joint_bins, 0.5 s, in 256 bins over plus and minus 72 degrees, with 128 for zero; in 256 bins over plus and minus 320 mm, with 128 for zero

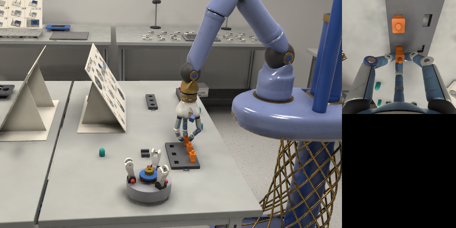R joints -18 36 -3 122 5 21 42, 425 104 862, 0 0 -100, 86 -51 0, 13, tips 0 -16 146, 15 11 146, -9 5 143. Torso joints 591. Base. Camera 701 1435 1526, -15 -91 -39, -99 14 4

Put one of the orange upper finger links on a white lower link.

126 119 126 128 127 136 130 0 128 128 128 129 128 129 127 129 129 128 128 128 128
